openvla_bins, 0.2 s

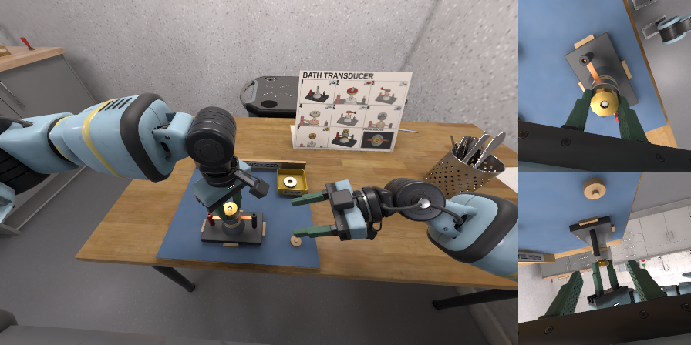R 87 99 387, -90 25 35, -6 72 -69, 66. L -71 88 417, 0 69 72, -69 53 -50, 36. Base. Camera 474, 0 -69 -72

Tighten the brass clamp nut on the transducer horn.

128 128 128 128 128 128 153 128 128 128 128 163 165 71 128 128 128
